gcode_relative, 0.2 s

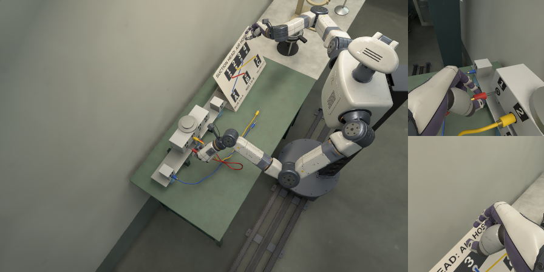R 500 -441 326, 77 1 -64, 0 -100 0, 16, tips 15 25 124, 15 69 125, 6 44 74, -10 40 66, -21 39 60. L 759 206 184, 55 -35 -76, -54 -84 0, 3, tips 18 -34 124, 16 -59 126, 7 -45 63, -10 -43 56, -22 -42 51. Base. Camera 593 781 1549, 8 -44 -90, -100 -5 -7

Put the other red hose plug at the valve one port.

T1 G91 G1 X0.0 Y0.0 Z0.0 A0.0 B0.0 C0.0 S16.1
T2 G91 G1 X2.5 Y-1.6 Z0.9 A0.0 B0.0 C0.0 S0.0
